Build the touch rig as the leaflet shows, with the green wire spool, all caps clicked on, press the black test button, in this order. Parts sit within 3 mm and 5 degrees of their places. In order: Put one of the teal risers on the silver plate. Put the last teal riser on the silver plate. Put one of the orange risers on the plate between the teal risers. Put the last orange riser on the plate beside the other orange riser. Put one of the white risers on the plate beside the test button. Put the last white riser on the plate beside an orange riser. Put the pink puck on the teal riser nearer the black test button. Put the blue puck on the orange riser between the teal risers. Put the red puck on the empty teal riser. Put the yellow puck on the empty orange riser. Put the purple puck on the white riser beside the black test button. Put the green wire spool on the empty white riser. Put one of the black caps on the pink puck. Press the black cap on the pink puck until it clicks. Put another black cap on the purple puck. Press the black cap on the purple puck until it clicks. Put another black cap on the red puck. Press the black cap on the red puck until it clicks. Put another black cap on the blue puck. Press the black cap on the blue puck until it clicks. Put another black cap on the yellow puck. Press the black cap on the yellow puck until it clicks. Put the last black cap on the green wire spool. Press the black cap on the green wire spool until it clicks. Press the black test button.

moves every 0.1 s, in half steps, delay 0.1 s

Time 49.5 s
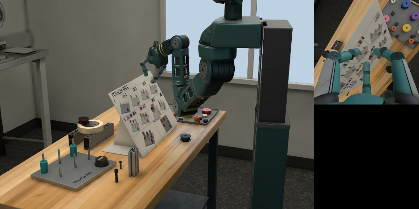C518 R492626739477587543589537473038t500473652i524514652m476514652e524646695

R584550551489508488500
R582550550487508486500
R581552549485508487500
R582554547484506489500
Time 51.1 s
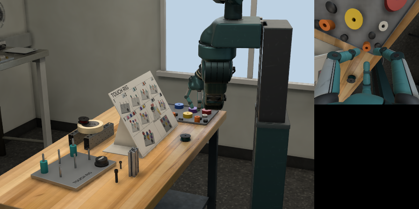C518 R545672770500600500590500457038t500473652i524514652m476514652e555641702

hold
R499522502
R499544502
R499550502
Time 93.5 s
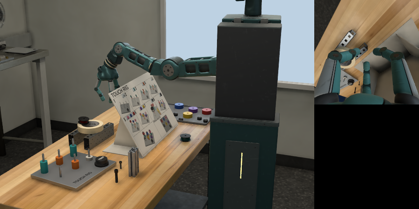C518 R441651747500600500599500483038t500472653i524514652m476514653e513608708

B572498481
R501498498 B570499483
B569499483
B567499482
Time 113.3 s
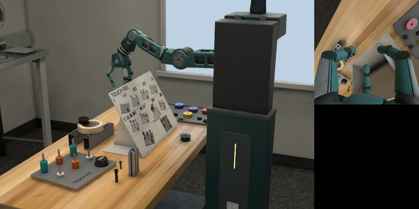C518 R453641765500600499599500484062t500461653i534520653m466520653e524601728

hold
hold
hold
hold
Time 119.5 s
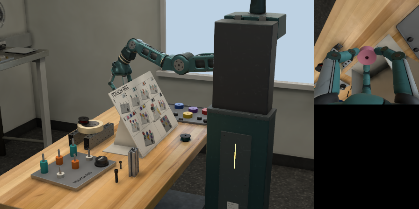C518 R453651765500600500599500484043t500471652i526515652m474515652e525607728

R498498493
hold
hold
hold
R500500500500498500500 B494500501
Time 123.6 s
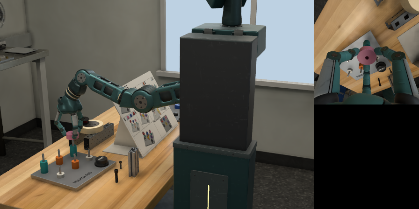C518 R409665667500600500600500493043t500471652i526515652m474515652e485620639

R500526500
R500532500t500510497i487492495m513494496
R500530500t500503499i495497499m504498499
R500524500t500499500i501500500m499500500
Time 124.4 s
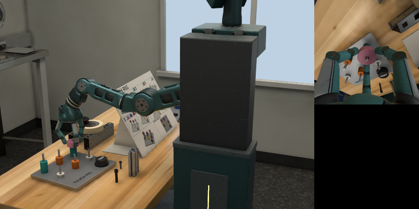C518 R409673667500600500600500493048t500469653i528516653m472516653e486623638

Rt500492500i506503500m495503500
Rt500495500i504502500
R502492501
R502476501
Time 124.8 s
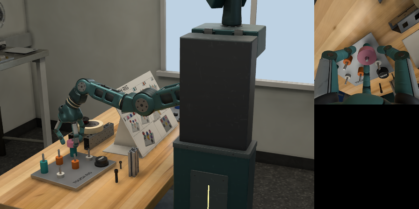C518 R409673667500600500600500493061t500461653i534519653m467519653e486623638

R504462510500502500500
R514454538500508500500
R524452562500512500500
R528450572500514500500
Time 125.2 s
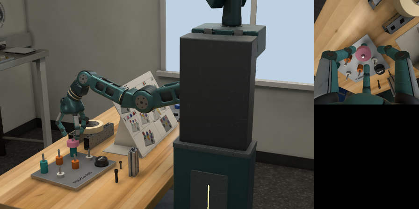C518 R411665672500600500599500489061t500461653i534519653m467519653e486621640

R529450575500514500500
R530452573500514500500
R527460565500512500500
R519470549500508500500
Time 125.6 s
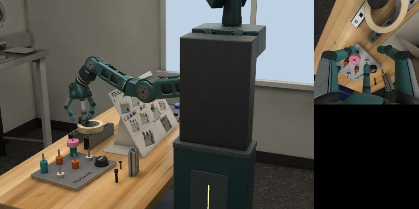C518 R417654688500600500598500478061t500461653i534519653m467519653e488614649

R511482531501506498500
R505492513
hold
hold
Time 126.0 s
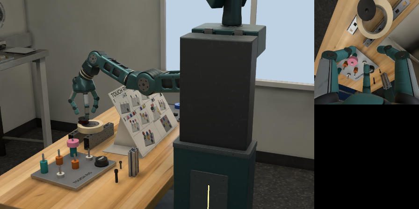C518 R419651694501600500597499475061t500461653i534519653m467519653e489608653

B502500500
B508500500
B518500501
B529500501
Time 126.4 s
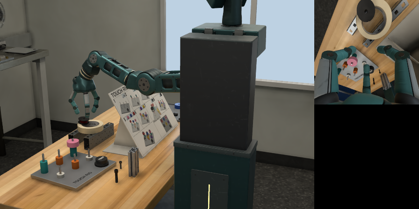C518 R420651695501600500597499475061t500461653i534519653m467519653e490608654

B540500501
B549500502
B555500503
B561500503
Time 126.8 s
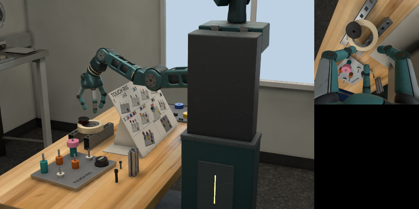C518 R427651712501600500597499476061t500461653i534519653m467519653e496608669

B564500503
B567500503
B567500503
B565500503
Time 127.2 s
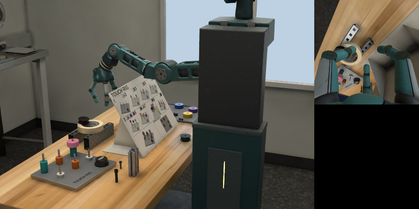C518 R437651737501600500597499476061t500461653i534519653m467519653e506608693

B560500503
B555500503
B548500502
B540500502
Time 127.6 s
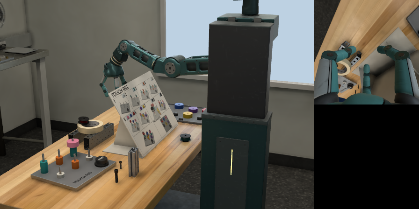C518 R446651760501600500597499477061t500461653i534519653m467519653e515608718

R499498497 B530500501
B519500501
B508500500
hold
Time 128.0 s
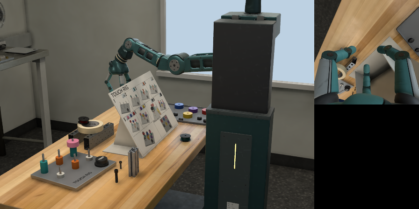C518 R449651770500600500597500477061t500461653i534519653m467519653e520608730

hold
hold
hold
R515504520500504500500t500501500i499499500m501499500
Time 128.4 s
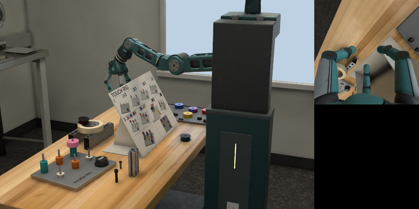C518 R449651769501600500597499477061t500461653i534519653m467519653e520608730

R528506536500508500500t500505499i494497499m505497499
R544508559500514500500t500501500i499499500m501499500
R556508575501518503500
R565508586501520503500t500499500
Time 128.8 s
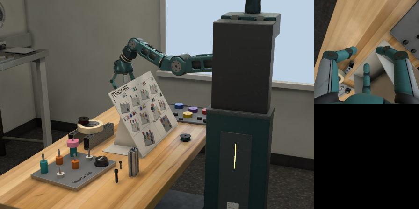C518 R456652779500600500595500470055t500464652i531518653m469518652e523610734

R567508587502520501500
R570508584502522501500
R574510579502522501500
R579512574502522501500
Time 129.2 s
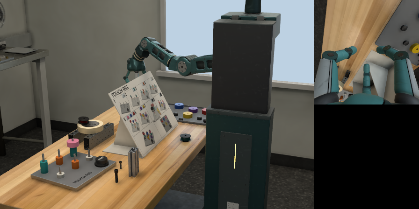C518 R471654797499600501589501455057t500463652i532519653m468518653e531613742

R582516567502522501500
R587522561500522500500
R590524553500522500500
R594526549500520500500
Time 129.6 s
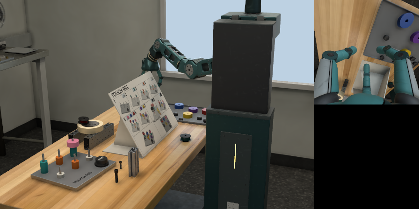C518 R489658812499600502581502441057t500463652i532519653m468518653e541618749

R596528545498520499500
R596530541499520497500
R596532541499518497500
R592534539498518499500
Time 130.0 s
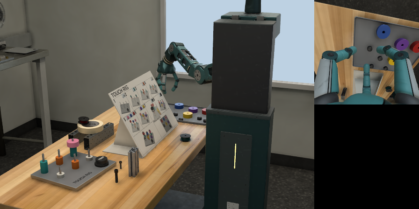C518 R510665821500600501571501429057t500463652i532519653m468518653e552626752

R585536536498516499500
R563536526499512497500
R537534514499506497500
R515520507
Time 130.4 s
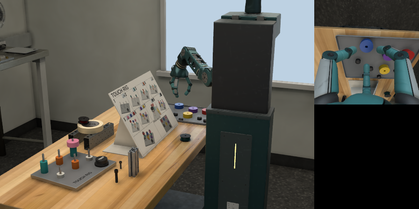C518 R526672828500600500563500422057t500463652i532519653m468518653e561630755

R504506502500502500500
hold
hold
R496520498
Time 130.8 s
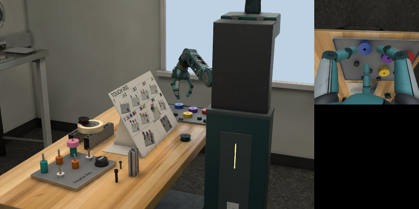C518 R527674828500600500562499422057t500463652i532519653m468518653e562631755

R490542498
R489550495
R493548497
R496540498
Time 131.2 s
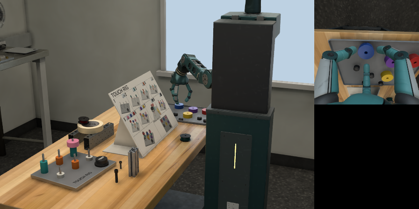C518 R525682828501600499562499422057t500463652i532519653m468518653e561632754

R500528500
R500514500
hold
R500500500
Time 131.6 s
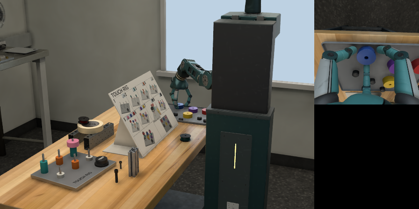C518 R525688828501600500562499422057t500463652i532519653m468518653e561633753

Rt500503500i497498500m503498500
Rt500508500i492495500m508496500
Rt500512500i489494500m511494500
Rt500512500i489493500m511494500
Rt500502499i496498498m504498498
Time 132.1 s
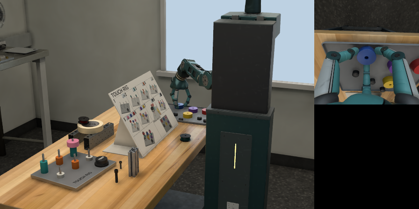C518 R525687828500600500562500422045t500470653i527515654m473516654e562633753

Rt500506496i489494494m511494494
Rt500512494i483490491m517490491
Rt500514495i482490492m518490492
hold
hold
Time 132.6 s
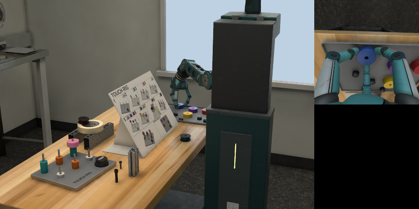C518 R525688828501600500562499422043t500470652i526515653m474515652e562633753

Rt500512496
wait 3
R500480500
R500456500
R500428500500496500500
R501408498500494500500
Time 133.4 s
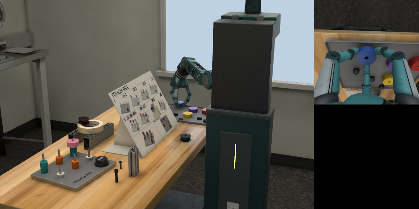C518 R525683828501600500562500422043t500470652i526515653m474515652e561633754

R503400499500492500500
R503398499498492499500
R503398499498490499500
R503396499498490499500
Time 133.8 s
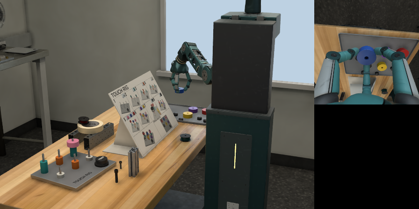C518 R525665828500600500566500425043t500470652i526515653m474515652e561626757

R503396497498490499500
R504396495498492499500
R505396494500492500500
R505396494500490500500
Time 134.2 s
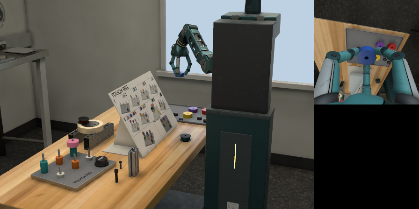C518 R526640827501600499572499430043t500470652i526515653m474515652e560614761

R504398495500490500500
R502406496500492500500
R501426498500494500500
R500450500
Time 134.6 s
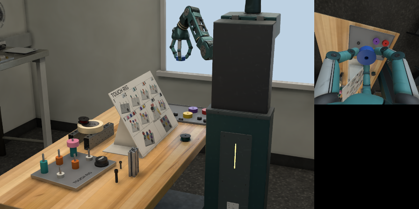C518 R527618826501600500576499435043t500470652i526515653m474515652e560598764

R500474500499498502500
hold
R500500500500500500500
hold
